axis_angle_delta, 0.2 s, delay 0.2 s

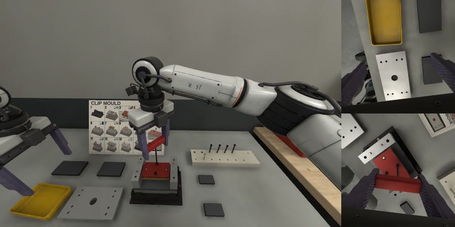R 441 48 216, 0 0 -100, 70 -71 0, 75. L 392 395 178, 0 0 -100, 100 -4 0, 128. Base. Camera 160 -1 527, 86 -1 -51, -1 -100 0

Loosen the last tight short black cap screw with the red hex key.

right position: 0.0 -0.2 0.3; rotation: 0.00 0.06 -1.00 8.2; gripper: 6.5
left position: 0.0 0.0 0.0
